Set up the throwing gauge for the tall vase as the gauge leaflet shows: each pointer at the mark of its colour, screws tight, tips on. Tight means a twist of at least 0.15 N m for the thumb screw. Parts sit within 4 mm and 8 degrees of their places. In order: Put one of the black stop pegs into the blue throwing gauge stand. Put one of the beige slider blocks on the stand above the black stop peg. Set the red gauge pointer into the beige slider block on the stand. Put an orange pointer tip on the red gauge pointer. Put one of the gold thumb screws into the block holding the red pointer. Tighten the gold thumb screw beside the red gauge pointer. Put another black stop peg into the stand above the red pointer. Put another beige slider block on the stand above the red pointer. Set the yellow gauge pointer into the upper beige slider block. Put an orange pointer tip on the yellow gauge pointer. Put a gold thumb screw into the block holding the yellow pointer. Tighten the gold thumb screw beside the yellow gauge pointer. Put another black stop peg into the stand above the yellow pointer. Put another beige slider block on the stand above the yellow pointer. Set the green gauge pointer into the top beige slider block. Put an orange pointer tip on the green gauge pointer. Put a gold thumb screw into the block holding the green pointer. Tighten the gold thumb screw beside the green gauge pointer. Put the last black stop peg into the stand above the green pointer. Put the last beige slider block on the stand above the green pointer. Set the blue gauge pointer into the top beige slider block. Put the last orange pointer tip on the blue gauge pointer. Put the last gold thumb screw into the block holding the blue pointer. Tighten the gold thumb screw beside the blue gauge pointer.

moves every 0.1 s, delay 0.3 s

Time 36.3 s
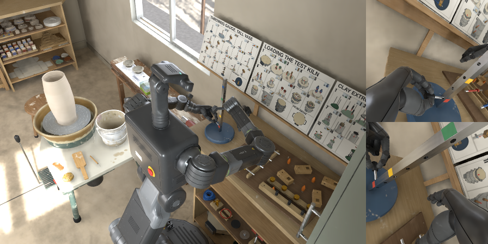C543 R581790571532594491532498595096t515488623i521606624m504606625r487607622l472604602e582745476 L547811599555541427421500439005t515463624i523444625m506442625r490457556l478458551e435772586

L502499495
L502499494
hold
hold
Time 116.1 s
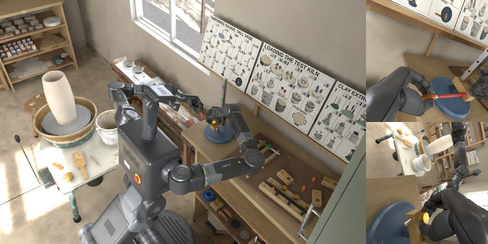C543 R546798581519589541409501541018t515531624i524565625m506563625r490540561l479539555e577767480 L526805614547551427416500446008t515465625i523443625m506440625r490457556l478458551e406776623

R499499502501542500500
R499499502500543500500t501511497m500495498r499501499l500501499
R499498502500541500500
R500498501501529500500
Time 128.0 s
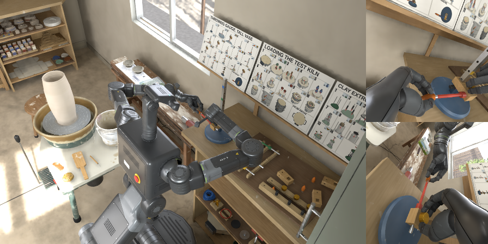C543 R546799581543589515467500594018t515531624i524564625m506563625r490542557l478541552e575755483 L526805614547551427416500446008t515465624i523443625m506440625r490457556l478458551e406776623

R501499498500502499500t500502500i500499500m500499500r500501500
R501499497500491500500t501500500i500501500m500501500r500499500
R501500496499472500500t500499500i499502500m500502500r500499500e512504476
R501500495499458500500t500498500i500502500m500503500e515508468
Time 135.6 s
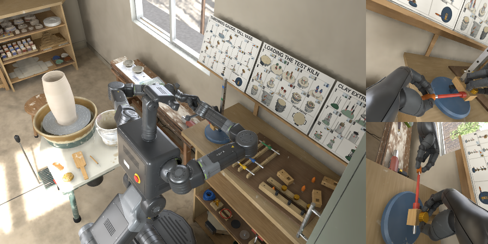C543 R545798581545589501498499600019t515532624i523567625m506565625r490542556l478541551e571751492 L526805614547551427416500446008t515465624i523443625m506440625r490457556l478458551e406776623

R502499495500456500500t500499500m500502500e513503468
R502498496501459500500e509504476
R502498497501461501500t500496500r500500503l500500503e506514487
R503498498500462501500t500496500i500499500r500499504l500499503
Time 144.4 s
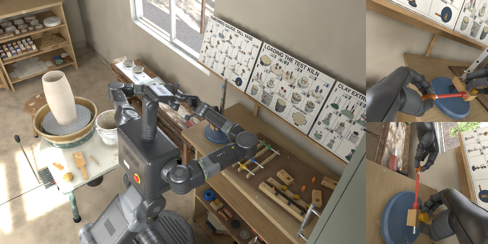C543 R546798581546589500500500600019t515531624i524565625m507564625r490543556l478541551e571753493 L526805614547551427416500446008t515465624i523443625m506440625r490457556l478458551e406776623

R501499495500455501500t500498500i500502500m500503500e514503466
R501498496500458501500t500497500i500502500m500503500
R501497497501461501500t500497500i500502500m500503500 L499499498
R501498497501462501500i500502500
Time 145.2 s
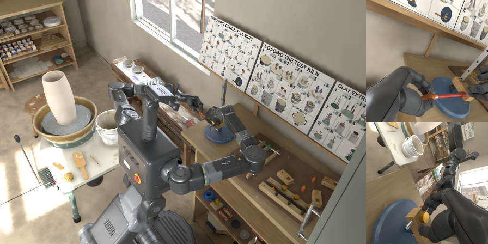C543 R546799581528589536419501559029t515526624i524572626m507569625r490543556l478541551e578760478 L526805614547551427416500446008t515465624i523443625m506440625r490457556l478458551e406776623

R503499499500450500500t500499500r500499504l500499503e481499543
R502498500500459500500t500505500i499495500m500495500r500498509l501499507
R501497499500474500500i499494500l501499505
R500499499500488500500t500505500i500494500m500495500
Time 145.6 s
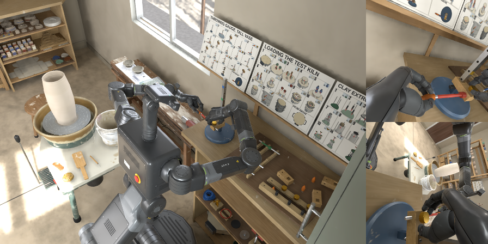C543 R547799581504589545400500507029t515526624i524570626m507569625r490542557l478541553e575772486 L526805614547551427416500446008t515465624i523443625m506440625r490457556l478458551e406776623

Rt500499500i500499500
R501499498500501499500t500504499i500497499m499498499
R500499498500504499500t500509497i499495498m499496498r500500497l500500498
R499499499500514500500t501512497i499494498m500495498e509500486
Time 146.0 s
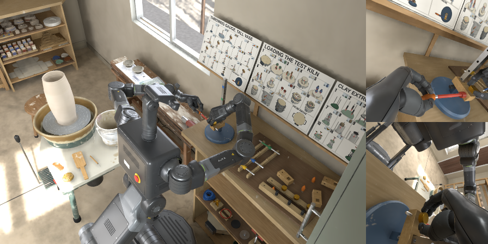C543 R546799581484589543406500466021t515529625i524565626m507565626r490540566l479539559e569770497 L526805614547551427416500446008t515465624i523443625m506440625r490457556l478458551e406775623

R498499499500528500500m500495498r500500497l501500497
R498499498500539500500i499494498m500494498r500500497
R497498498501542500500i499493498l501501498
R497499499501543500500r499500497l500500498e512487469
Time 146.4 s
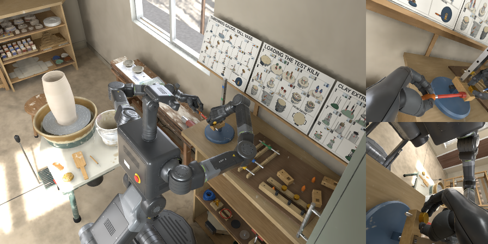C543 R546799581490589544402500479019t515531624i524564625m506564625r491540564l479539557e571770495 L526806614547551427416500446008t515465624i523443625m506440625r490457556l478458551e406776623

R497499500501543500500
R498499500501543500500r500500497l500500498
R498499500501541500500
R498499501501540500500r500501498l500501498e498488505
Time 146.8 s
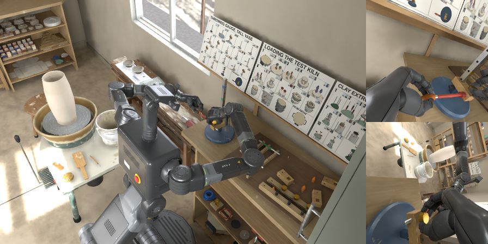C543 R546799581514589543404501529018t515531624i524564625m506564625r490540561l479540555e577769482 L526805614547551427416500446008t515465624i523443625m506440625r490457556l478458551e406776623

R499499501501541500500
R499499502501543500500
R500499502501543500500r500501499l500501499
R500499502501538500500
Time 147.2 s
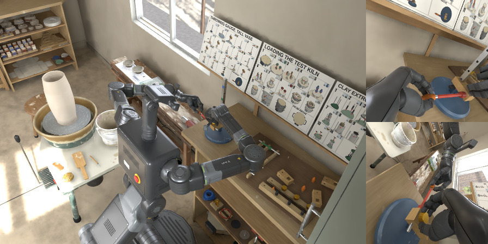C543 R546799581536589528436501577018t516531624i524564625m506564625r490540558l479540553e577760479 L526805614547551427416500446008t515465624i523443625m506440625r490457556l478458551e406776623

R501499501501525500500
R501499499500512500500t500507498i499496499m500497499
R501499498500501499500t500501500i500499500m500499500
R501499497500488499500t500499500i500501500m500501500
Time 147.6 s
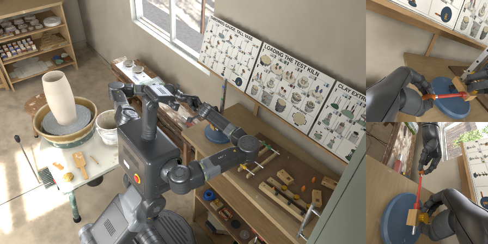C543 R546799581545589505489500599018t516531624i524564625m506563625r490541557l478541551e573756490 L526805614547551427416500446008t515465624i523443625m506440625r490457556l478458551e406776623

R501500496499470500500t500499500i500502500m500502500
R502500495499457500500t500498500i500502500m500503500e515509467
R501499495500455501500t500498500i500502500m500503500e512503469
R501498496501458501500t500497500i500502500m500503500e508506478
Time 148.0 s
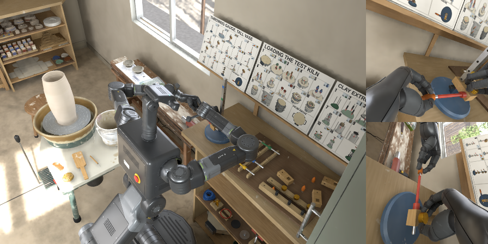C543 R546799581546589506488500599021t516529625i524565625m507564625r490542557l478541551e572756491 L526805614547551427416500446008t515465624i523443625m506440625r490457556l478458551e406776623

R501497497501460501500e505513487
R501498498501459501500i500501499
R502498498501459501500e499518505
R503499498501456501500i500498499
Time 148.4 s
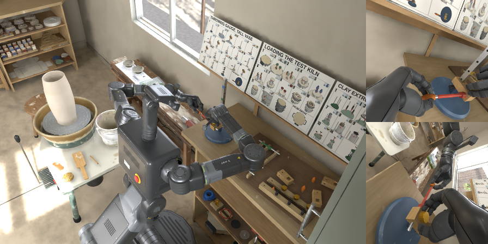C543 R546799580535589529434501575028t516526625i524570626m507568625r490542557l478541551e577759479 L526805614547551427416500446008t515465624i523443625m506440625r490457556l478458551e406776623

R503498498501453501500r500499502l500499501
R503499499500450501500i499498501r500500504
R502498500500452500500t499503500i499499501m500497500r500499509l501498508e479500546
R501498500500466500500t499505500i499496500m500495500
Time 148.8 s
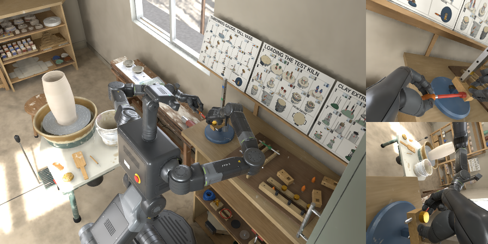C543 R547799580512589544403501525029t516526624i524570625m507569625r490542557l478541551e577766480 L526805614547551427416500446008t515465624i523443625m506440625r490457556l478458551e406776623

R500498499500482500500t499505500i500494500m500495500
R500498498500493500500t500505500m500497500
Rt500501500i500499500
R500499499500503499500t501505498i500499499m500497498r500500499
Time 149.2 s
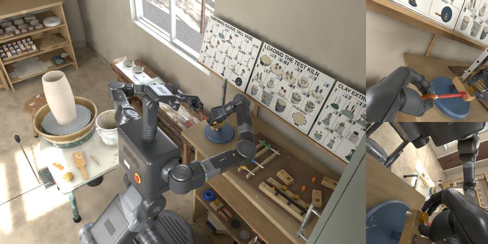C543 R546799581486589543405500469022t515529625i523567625m507566626r490540566l479539559e571769495 L526806614547551427416500446008t515465624i523443625m506440625r490457556l478458551e406776623

R499499499500508499500t501510497i499497499m500495498r500500497l500500498
R499499498500521500500t501512496i499495498m499494497
R498499498500534500500r500500497l501500497e517500467
R497499498500541500500i499494499m500493498r500500497
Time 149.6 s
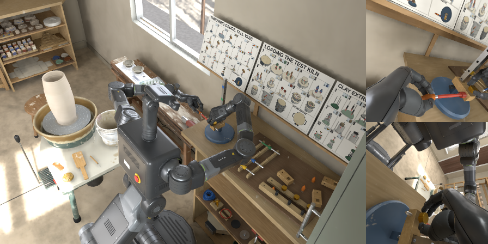C543 R546799581486589543405500468020t515530624i524565625m507564625r490540566l479539559e570769497 L526805614547551427416500446008t515465624i523443625m506440625r490457556l478458551e406776623

R497498498501543500500i499494499l501501498
R497498499501543500500r500500497l500500498e510482473
R497499500501542500500
R498499500501539501500r500500497l500500498
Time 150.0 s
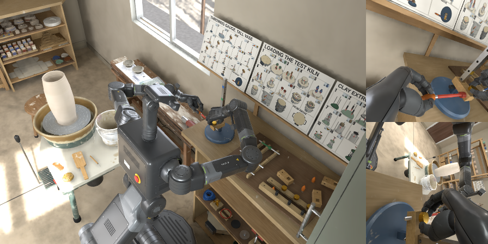C543 R546799581504589545400501507018t515531624i524565625m506564625r491540562l479539556e575768486 L526805614547551427416500446008t515465624i523443625m506440625r490457556l478458551e406776623

R498499500501538500500
R498499500501539500500r499501498l500501498e496486508
R498499501501541500500
R499499502501542500500
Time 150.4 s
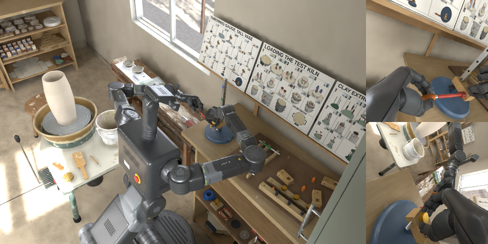C543 R546799581530589534425500566018t516531624i524565625m507564625r491540559l479540554e578760478 L526805614547551427416500446008t515465624i523443625m506440625r490457556l478458551e406776623

R500499502500543500500r500501499l500501499
R500499502501535500500
R501498500501522500500
R501499499500510500500m499495498r500502499
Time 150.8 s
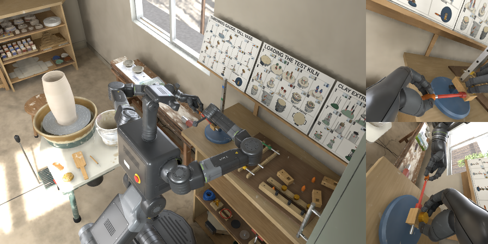C543 R546799581544589512473500596018t516531624i524565625m507564625r490541557l478541552e575754484 L526805614547551427416500446008t515465624i523443625m506440625r490457556l478458551e406776623

hold
hold
hold
R500499499500497499500t499508498i500496499m500496499
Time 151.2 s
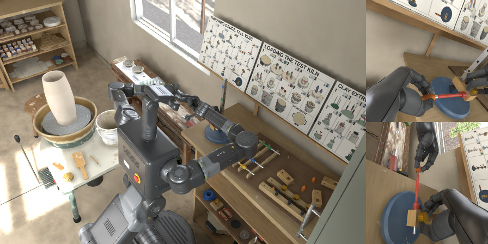C543 R546799581545589500501500600019t516531624i524565625m506563625r490543556l478541551e571752492 L526805614547551427416500446008t515465624i523443625m506440625r490457556l478458551e406776623

R500499498500491500500t500502500i500499500m500499500
R501499497500478500500t500499500i500501500m500501500
R501500496500465500500t500499500i500502500m500502500e514507471
R501499495500458500500t500498500i500502500m500503500
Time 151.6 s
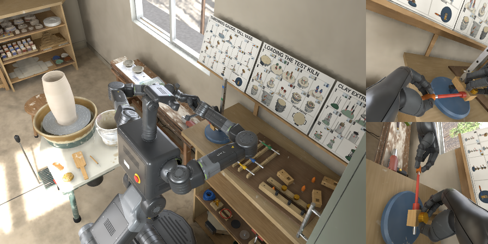C543 R546799581546589501498500600019t516530624i524565625m506563626r490543556l478541551e571752492 L526805614547551427416500446008t515465624i523443625m506440625r490457556l478458551e406776623

R501499495500457501500t500498500i500502500m500503500
R501498496500459501500t500498500i499502500
R501498497501461501500m500501500
R502498498501461501500m500501500
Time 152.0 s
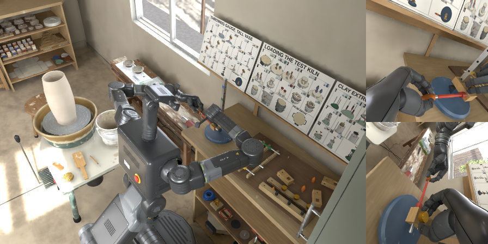C543 R546799581541589521453501588024t516528624i524568626m506566626r490543556l478541551e576754482 L526805614547551427416500446008t515465624i523443625m506440625r490457556l478458551e406776623

R502498498501460501500i500499499
R502499498500458501500
R502499498501457500500t500499500i501498500m500501500r500498502l500499502
R503499499501456500500r500499504l501497503
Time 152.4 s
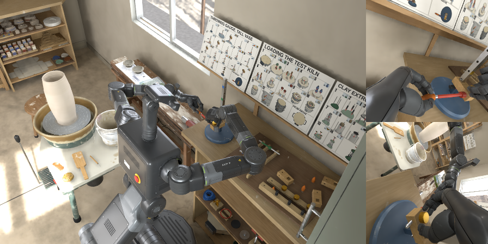C543 R546799580523589539413501550028t516527624i523571626m506568626r490543556l478541551e578762478 L526805614547551427416500446008t515465624i523443625m506440625r490457556l478458551e406776623

R503499500500456500500t499498500r500497504l501498505e481500541
R502498500500465500500t499504500i500496500m500494500r500499508l501499507
R501498499500478499500i500495500l500500505
R500499498500490499500i500494500m500494500
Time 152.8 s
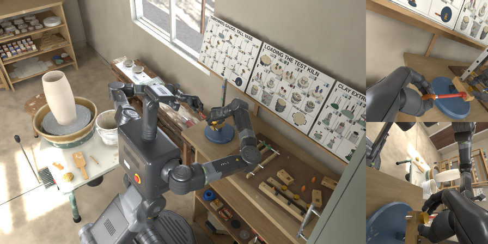C543 R547799580500589546400500499028t516526624i524569625m506569626r490542558l478540553e574770487 L526805614547551427416500446008t515465624i523443625m506440625r490457556l478458551e406776623

R501499498500496499500t500504500i500494500m500499499
R501499499500500499500t500501500i500499500m500498499
R500499499499504499500t501505498i499498499m500496498r500500499l500500499
R499500498500515500500t501509497i499495498m500493498r500500497l501500497
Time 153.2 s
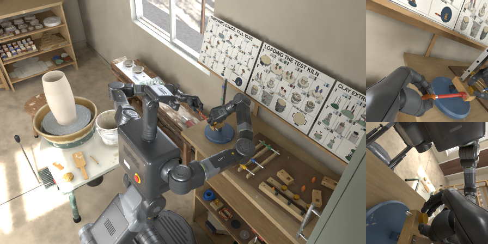C543 R546799580483589543407500464020t515529624i524564626m506564626r490541566l479539560e569769497 L526805614547551427416500446008t515465624i523443625m506440625r490457556l478458551e406776623

R498500498500529500500t501507498i499496498m500494498e516502471
R498499498500539500500t501507498r500500497l501501497
R498499498500543500500t501508498i499495499m500494498r500500497l501501497
R497499499501543500500t501509498e512487468
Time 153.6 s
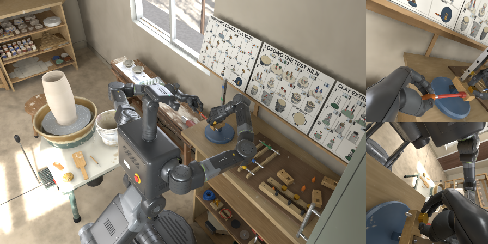C543 R546799581489589544403500476019t515530624i524563625m506564626r490541564l479539558e571769495 L526805614547551427416500446008t515465624i523443625m506440625r490457556l478458551e406776623

R497499500501543500500t501510498i499494499m500493498r500500497l500500498
R498499500501542500500l500500498
R498499500501540500500i499494498r500501497l500500498
R499499501501538500500m499493497l500501498e498481502
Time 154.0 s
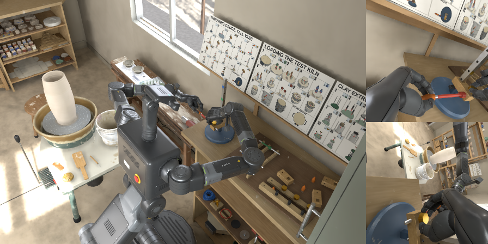C543 R546799580513589543404501527018t515530624i524564625m506564626r490541561l479540555e577767481 L526805614547551427416500446008t515465624i523443625m506440625r490457556l478458551e406776623

R499500501501540500500e495490513
R500499502501542500500r499501499
R500499502501543500500
R501499502501540499500r499501499l500501499
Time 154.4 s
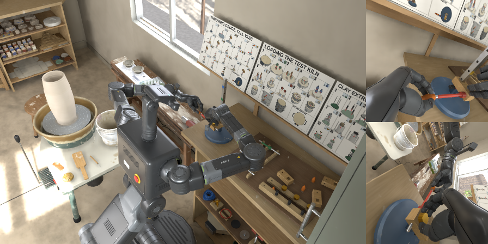C543 R546799581536589527439501579018t515531624i524564625m506563626r491541557l479540552e577757478 L526805614547551427416500446008t515465624i523443625m506440625r490457556l478458551e406776623

R501499501501527499500t500509497m500494498r500501499
R501499500500513499500t500505499i499497499m500497499
R502499498500502500500t500501500i500499500m500499500r500500501l500499501
R502499497500490500500t500499500i500501500m500501500r500499501
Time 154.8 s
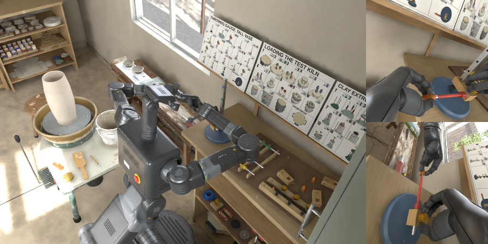C543 R545799581545589505490500600018t515530624i524563625m506563625r490542556l478541551e573753489 L526805614547551427416500446008t515465624i523443625m506440625r490457556l478458551e406776623

R502500496500472500500t500499500i500502500m500501500
R502500495500458500500t500498500i500502500m500502500e515508467
R501499495500455500500t500498500i500502500m500503500e512503469
R501498495501458501500t500497500i500502500m500504500e508505478
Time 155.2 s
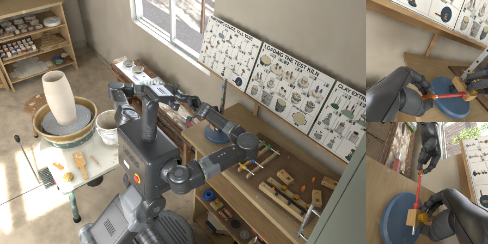C543 R546798581545589504492500600020t516529624i525565625m506564626r490542557l478541552e572753490 L526805614547551427416500446008t515465624i523443625m506440625r490457556l478458551e406776623

R500498496501460501500e506514486
R501498497501461501500e504527496
R502498499501461501500i499499499e500540507
R503499498500458501500i499498499
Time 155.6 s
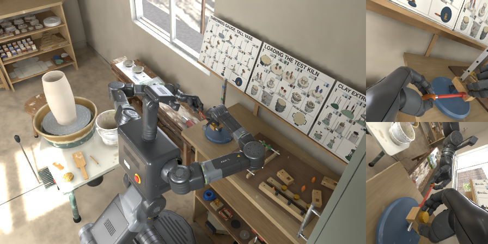C543 R546799580537589527439501580027t515527624i525569626m506567626r490542557l478541552e577755479 L526805614547551427416500446008t515465624i523443625m506440625r490457556l478458551e406776623

R503499498500454500500r500500502l501500502
R503498499500451500500
R502498500500450501500t500501500m500498499r500499508l501498507e478500546
R501498500500461501500t500505500i500496500m500494499
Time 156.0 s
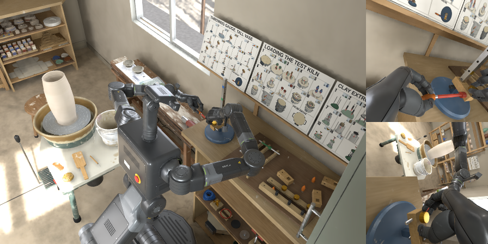C543 R546799580516589542406501535029t515525624i524569625m506569626r490542557l478541552e577768480 L526805614547551427416500446008t515465624i523443625m506440625r490457556l478458551e406776623

R500498499500478500500m500495500
R500499498500491499500t500504500m500496500r500500502
Rt499499500i500496500m500502500
R501499499500502500500
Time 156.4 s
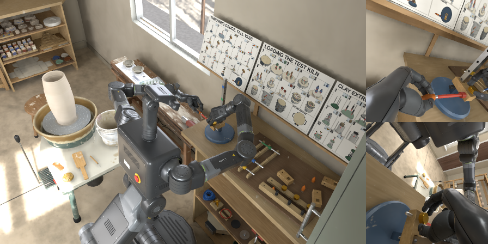C543 R546799581485589543405500468023t515528624i524567625m506565625r490540565l479539559e570770496 L526805614547551427416500446008t515465624i523443625m506440625r490457556l478458551e406775623

R500499499500505500500i500496501
R499499499500517500500t500504499i499500500m500497499e510500483
R498499498500531500500t501508498i499498499m500495499r500500498l500501499
R497499498500540500500t501512497i499496498m500494498r500500497l501500497
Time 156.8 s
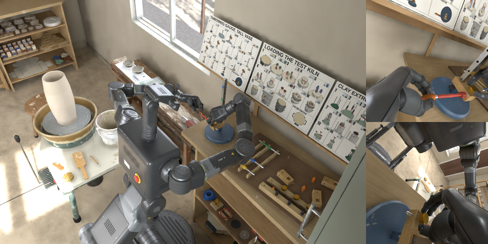C543 R546799580484589543406500465022t515528624i524564625m506567625r490540566l479539559e569769498 L526805614547551427416500446008t515465624i523443625m506440625r490457556l478458551e406776623

R497499499501543500500i499495498m500494498r500500497l501500497e516494464
R497499500501543500500r500500497l501500497
R497498500501543500500m500494498r500500497l500500497
R497498501501542500500r500500497
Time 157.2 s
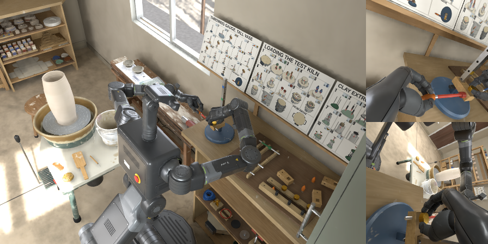C543 R546799580504589544400501508019t515531624i524564625m506565625r490540564l479539557e574770487 L526805614547551427416500446008t515465624i523443625m506440625r490457556l478458551e406776623

R498499501501541500500t500508498r500500497l500501498
R498499501501540500500r500501497l500501498e497486506
R499499502501541500500t500507498i500496499
R500499502501543500500t501509498i500495499r500501498l500501498
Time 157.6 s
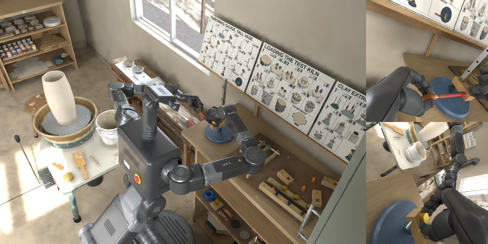C543 R546799580527589536418501557018t515531624i523564625m506565625r490540560l479539554e578762478 L526805614547551427416500446008t515465624i523443625m506440625r490457556l478458551e406776623

R501499502501543500500t501508498i499496499
R501499502501536500500r499501499l500501499
R502499501501523499500r499501499l500501499
R502499499501511499500t500509497
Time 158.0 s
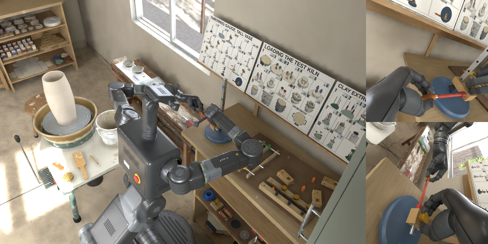C543 R545799581543589513469501595018t515531624i524564625m507565625r490541557l479540552e575756483 L526805614547551427416500446008t515465624i523443625m506440625r490457556l478458551e406776623

R502499498500504500500t500510497r500501499
hold
Ri499495499
hold
